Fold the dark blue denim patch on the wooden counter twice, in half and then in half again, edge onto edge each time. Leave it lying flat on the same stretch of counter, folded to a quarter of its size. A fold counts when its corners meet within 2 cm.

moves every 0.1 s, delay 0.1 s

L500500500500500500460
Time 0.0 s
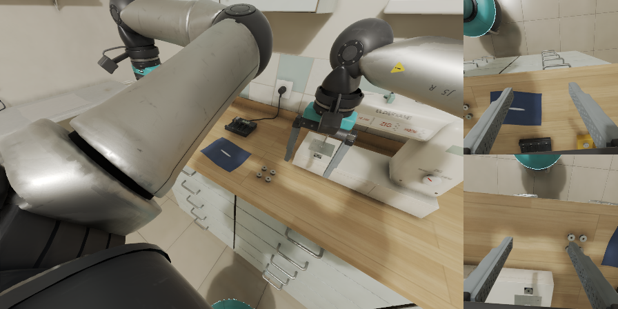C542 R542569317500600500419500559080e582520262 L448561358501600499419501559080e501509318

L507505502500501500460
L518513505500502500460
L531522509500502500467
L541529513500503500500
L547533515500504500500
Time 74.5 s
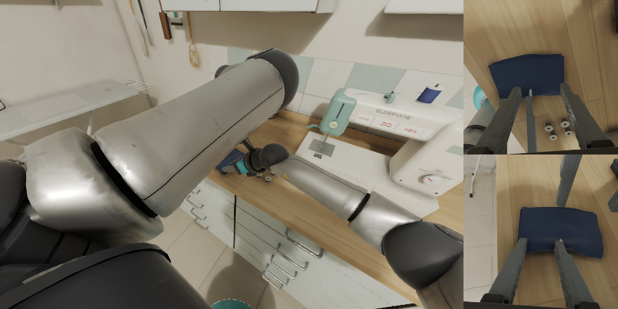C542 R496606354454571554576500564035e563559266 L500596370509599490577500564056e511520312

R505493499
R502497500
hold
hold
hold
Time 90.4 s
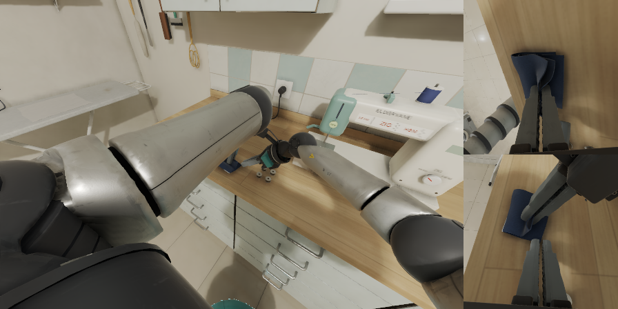C542 R510604354443570542560500580004e569556265 L497608358474588461563546563003e505534318

R481494483
R477496489
R478498495
R483499499
R491500501
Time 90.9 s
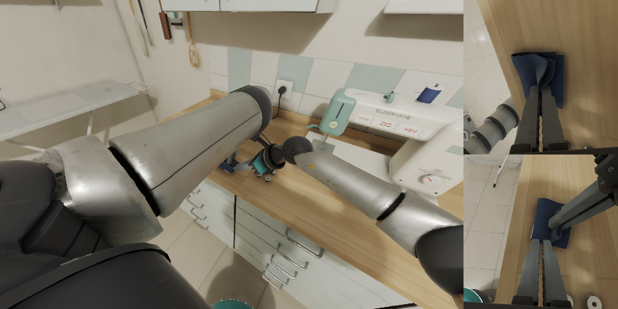C542 R501602348443571542559500580004e570556264 L497608358474588461563546563003e505534318

hold
hold
R488503502500499501500
R479506503
R483510503500499500500
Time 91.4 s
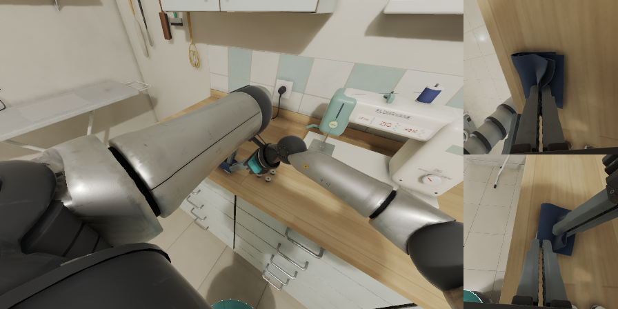C542 R497602348442570542559500581004e567556266 L497608358474588462563546563003e505534318

R494512502
R499512500
R500509500
R500505500
hold
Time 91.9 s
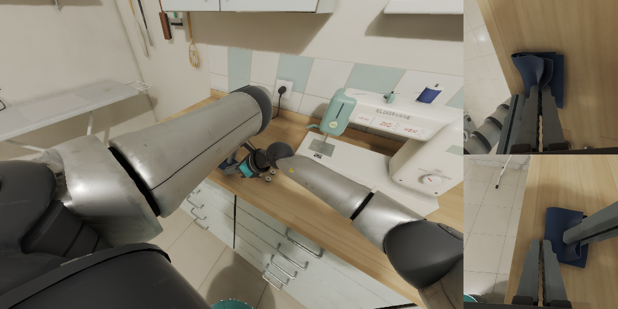C542 R492607349442570541558500581004e563559266 L497608358474589462563546563003e505534318

hold
R502504501
R502503501
R502497502
R500490504499501499500
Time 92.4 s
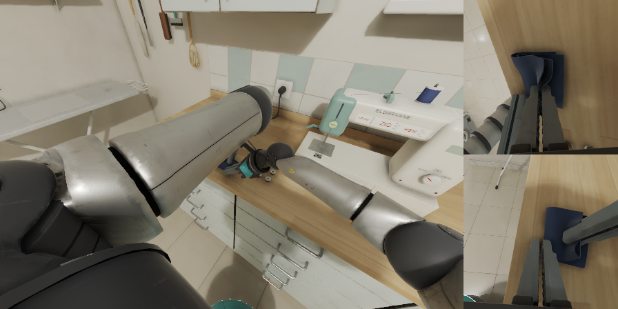C542 R493607349442570541558500581004e563559266 L497608358474589462563546563003e505534318

R491488512
R482492517
R486503514
R495511506
R500512501
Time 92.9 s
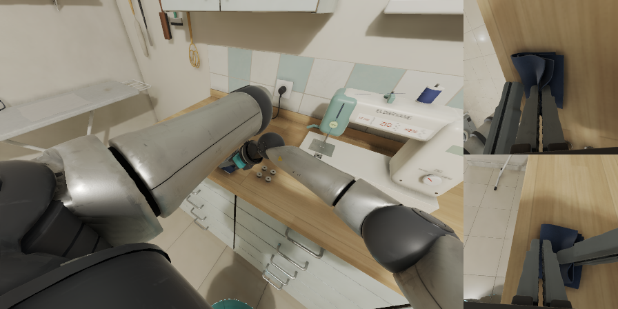C542 R488606354442571541559501581004e555557270 L497608358474588461563546563003e505534318

R500510500
R500506500
R501503500
R500497500
R499490501
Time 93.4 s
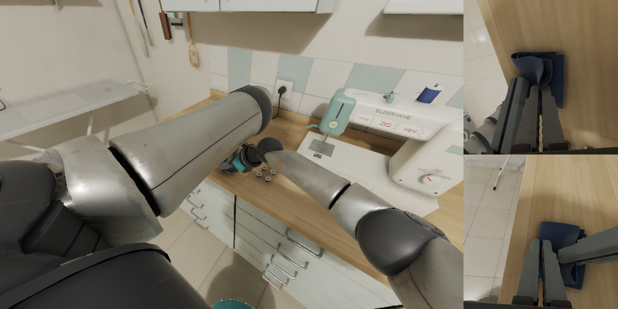C542 R488607354442570542559500581004e555558270 L497608358474589462563546563003e505534318

R490488509
R483492515
R485502511
R495510505
R500513501
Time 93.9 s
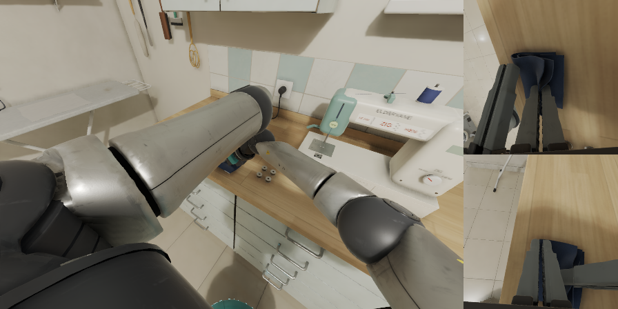C542 R482605358442571541559501581004e547555273 L497608358474588461563546563003e505534318

R500510500
R499506500
hold
hold
L500499501501500499500
L500498501503500498517
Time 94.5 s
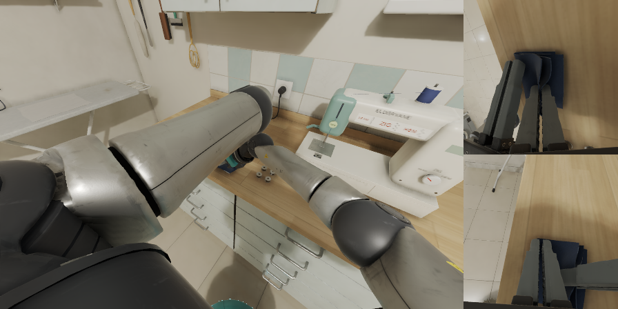C542 R482607359442570542559500581004e546556273 L497608358474589462563546563003e506533317

L500498502503500498500
L501497503503501498500
L502494504504501496500
L503490504505500494500
L503485506508499492500
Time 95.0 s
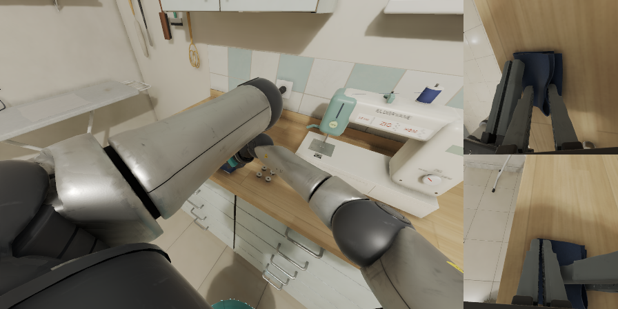C542 R482607359442570542559500581004e545556273 L497606359479592468566538565020e510527314

L503483506510499490500
L502485505511499490500
L500490504509499492500
L499495502505499495500
hold
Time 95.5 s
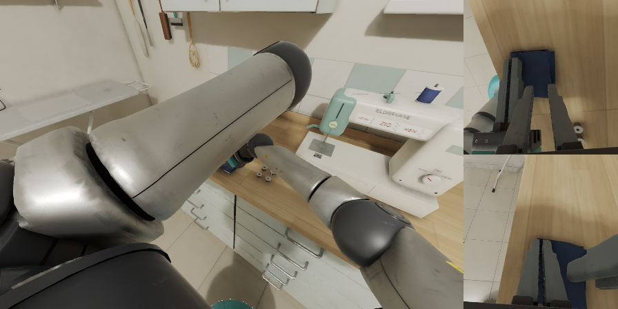C542 R482607359442570542559500581004e545556273 L498598362495599484569515571020e514516309

L500500500
hold
R501504499
R504498496
R508490492
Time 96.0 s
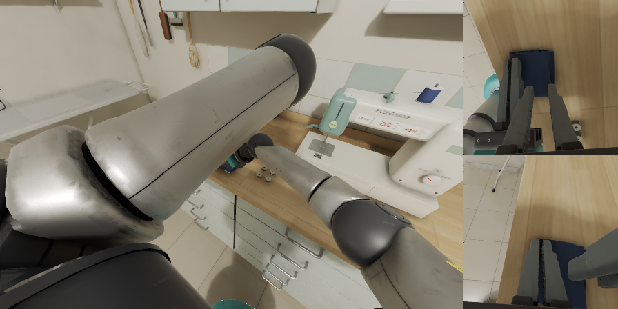C542 R482607359442570542559500581004e547556273 L498598361496599484569515571020e514516309

R516481486
R522477481
R526479477499499500500
R526482475
R526483475
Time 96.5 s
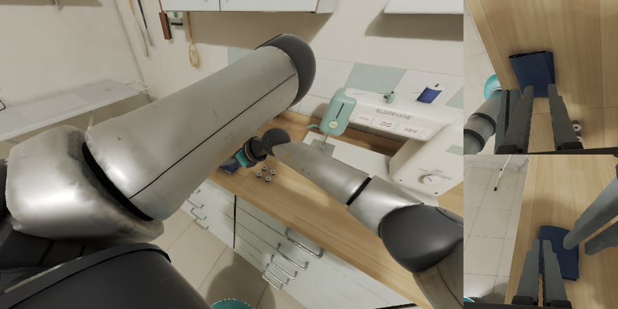C542 R493598349443571541559500581004e567553267 L498598361496599484569515571020e514516309

R526483475
R522486480
R515491485
R507495492
hold
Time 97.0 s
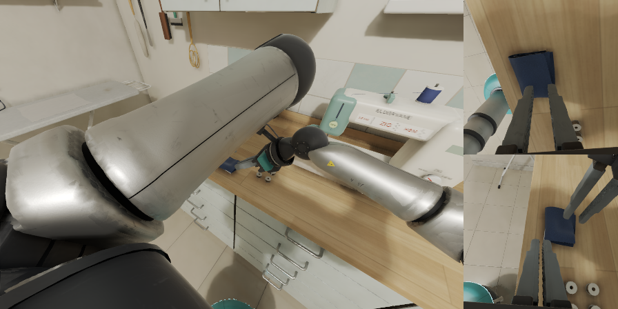C542 R503591339442571541558500581004e579551260 L498598361496599484569515571020e514516309

R500500500
hold
R501500500500500500540 L500500500501499500514
R504497497500500500540 L499500499501493500500
R508494492500500500540 L499501498501485500500
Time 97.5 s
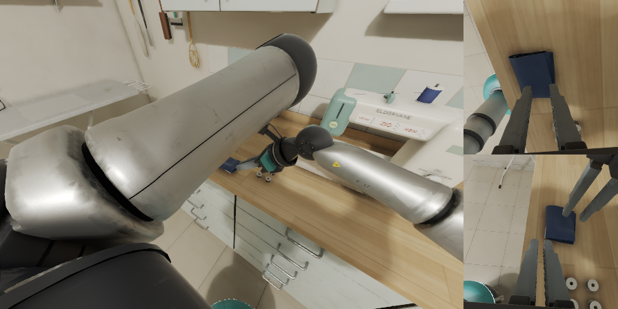C542 R505590338442571541558501581017e580550259 L498598361496599485566514574033e514516309

R512491488500500500540 L497501497502476500500
R515489485500500500540 L496501496503470501500
R516487484500500500540 L496501495504468501500
R516487484500500501536 L496502495504468501500e504495495
R516488485 L495502496503468500500
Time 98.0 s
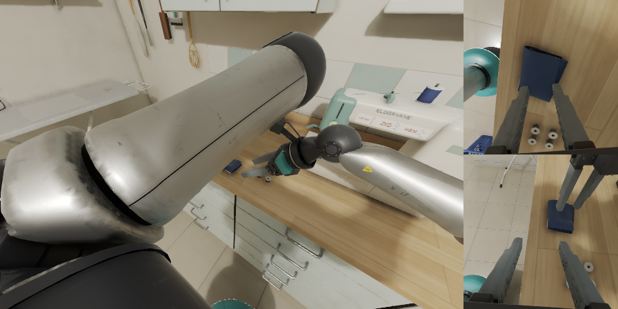C542 R512585332442571541558500581057e587548254 L497599359502599489525510596034e516515307

R516488485500500500500 L495502496503468500500
R516487484 L495501495503468501500
R516487484 L495501495503468501500
R513490487 L495501496503467501500
R509493491 L494501496503468501500
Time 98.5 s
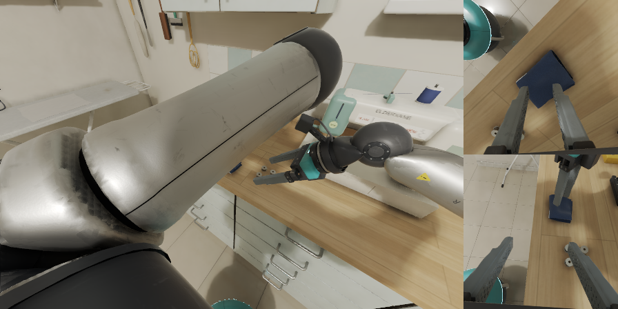C542 R520578323442570542559500581080e595545245 L494600357505600497465505593034e518514304

L494501496503468501500e503494494
R501499499 L494503495503469500500e501490495
R500500500 L493507494502475500500e501496497
L492512494502482501500e502502498
L495514496501491501500e501507501
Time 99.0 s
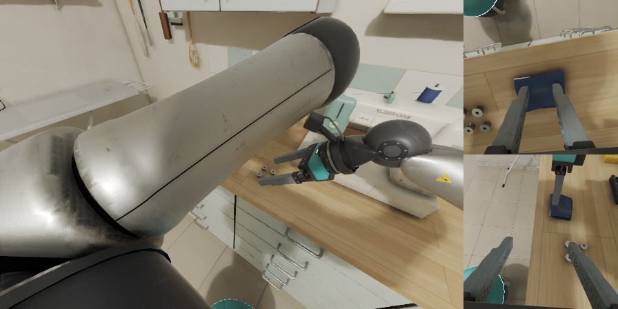C542 R522576321442570541558501581080e597544243 L491602354504600504422501563034e520512301

L498514498500497500500
L499512500
L500510500
L500506500
L500502500
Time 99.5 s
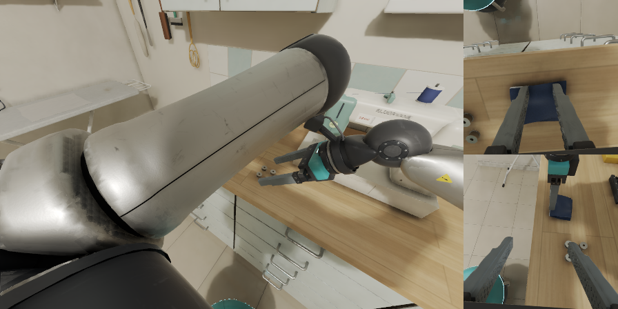C542 R522576321442570541558500581080e597544242 L490608353503600504419500558034e520515302

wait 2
L500501500
L500503500
L500504500
L500504500
L500504500
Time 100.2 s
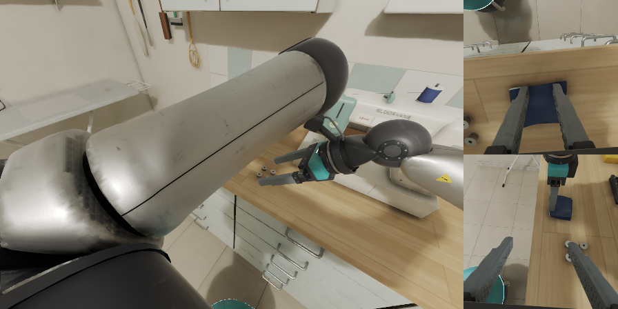C542 R522576321442570541558500581080e597544242 L490609354503600505419500559034e520516302

L500505499
hold
L500504499
L500504501
L499504504
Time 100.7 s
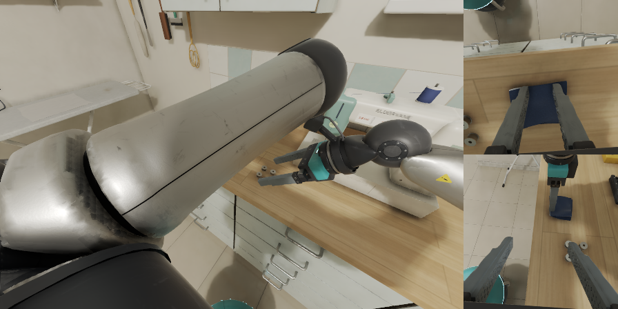C542 R522576322442570541558500581080e597544243 L490610354504600505419500559034e520516302

L499504509
L498504513
L498504516
L498504517
L498504516
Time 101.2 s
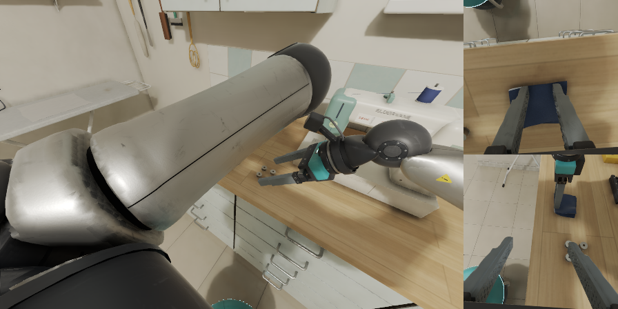C542 R522576322442570541558500581080e597544243 L489610360504600504419501559034e517518307

L498504514
L498504511
L498504508
L499504505
hold
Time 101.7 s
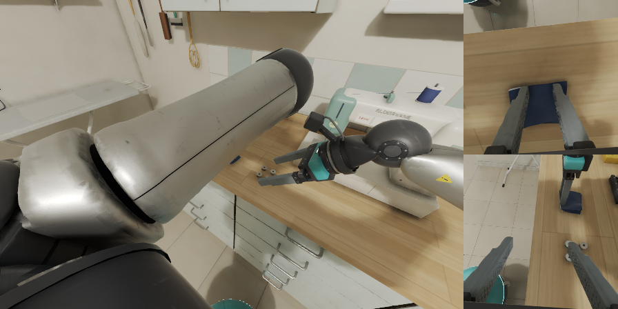C542 R522576322442570541558500581080e597544243 L489610365504600504419501559034e515520310

L499504501
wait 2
L500498500
L499495500
L499489501
L500481501500500500540
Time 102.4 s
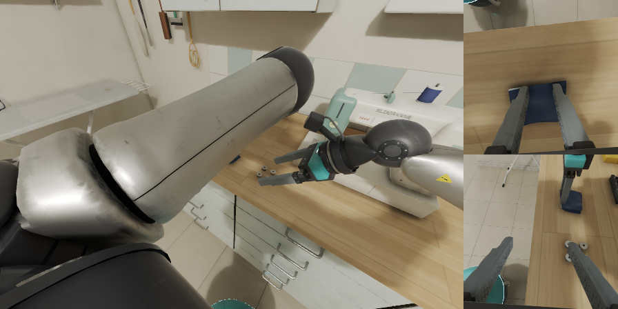C542 R522576321442570541558501581080e597544242 L488607365504600504419500559034e515518309

L501470500500500500540
L500462499500500500540
L499456499500500500533
L499455498
L498460497
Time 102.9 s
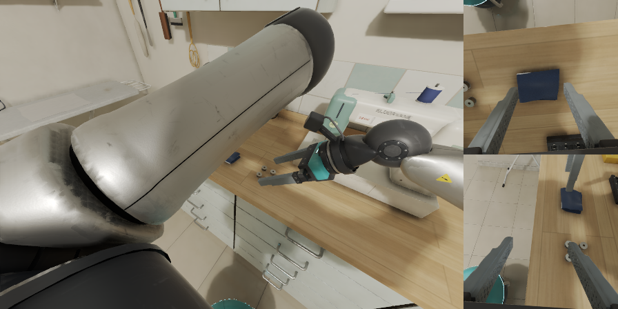C542 R522576321442570541558500581080e597544242 L488587365504600505419500559074e516508305

L498467496
L498477496
L498485497e498489496
L499493499
hold
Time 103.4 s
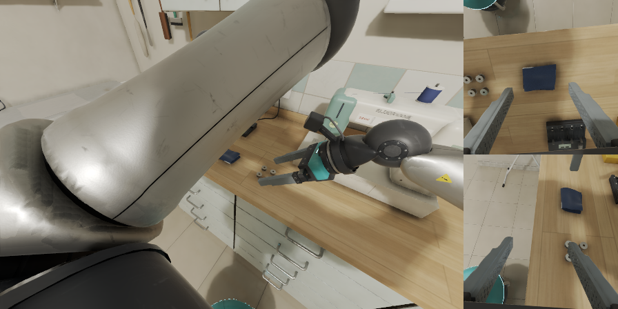C542 R522576321442570541558500581080e597544243 L487575363504600505419500559080e515501302

L500501500
hold
hold
hold
L500500500
